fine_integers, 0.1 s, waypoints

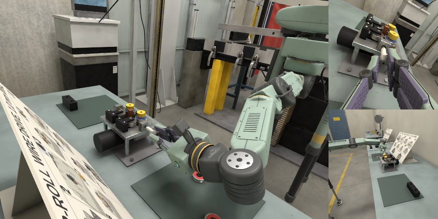R 913 -69 99, -4 -97 -23, -91 -6 42, 13. Base. Camera 1205 274 390, -60 -68 -43, -78 63 9
91327,-6888,9949,15603,-10337,7632,1295,0,0,0

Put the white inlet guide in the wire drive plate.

91339,-6922,9712,15637,-10347,7595,23,-69,25,-1
